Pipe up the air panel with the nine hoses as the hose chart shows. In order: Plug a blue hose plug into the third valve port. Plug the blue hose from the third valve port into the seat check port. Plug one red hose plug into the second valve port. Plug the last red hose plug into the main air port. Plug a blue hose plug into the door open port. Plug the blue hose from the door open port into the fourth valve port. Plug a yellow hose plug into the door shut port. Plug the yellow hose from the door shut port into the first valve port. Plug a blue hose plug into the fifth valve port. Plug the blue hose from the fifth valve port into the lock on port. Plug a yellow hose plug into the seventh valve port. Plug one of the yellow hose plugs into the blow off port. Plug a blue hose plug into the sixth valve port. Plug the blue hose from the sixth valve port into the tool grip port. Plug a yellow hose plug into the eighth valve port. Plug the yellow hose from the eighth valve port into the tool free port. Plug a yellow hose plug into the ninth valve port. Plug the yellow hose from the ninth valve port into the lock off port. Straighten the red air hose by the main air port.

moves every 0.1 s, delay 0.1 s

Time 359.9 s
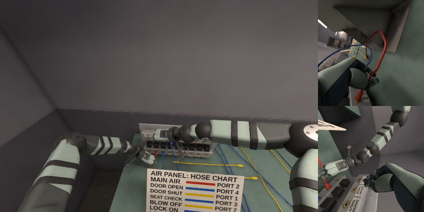C534 R501618339490588547402484508000t512537604i520542605m506543605r492536547e587550286 L489678337517596522407508536000t512469604i514452605m505463562r492466556e422582304

L495497498
L494497497499499501500
L494497497
L495498497
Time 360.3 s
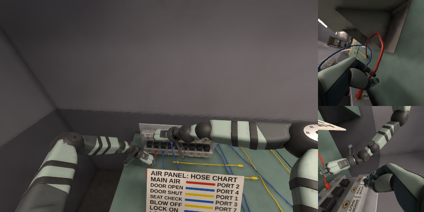C534 R501618339490588547402484508000t512537604i520542605m506543605r492536547e588550286 L487677336516596522407508535000t512469604i514452605m505463562r492466556e421581304

L495498498500499500500
L495497498
L494497498499499500500
L494497498
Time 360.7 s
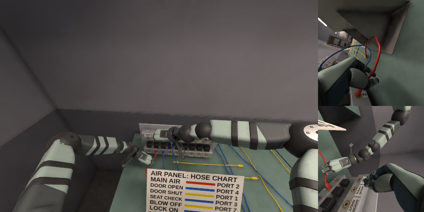C534 R501618339490588547402484508000t512537604i520542605m506543605r492536547e587550286 L484677336515597521406507534000t512469604i513452605m505463562r492466556e419580303

L495498498
L495498497500500501500
L495498497499499501500i500501500
L495497498
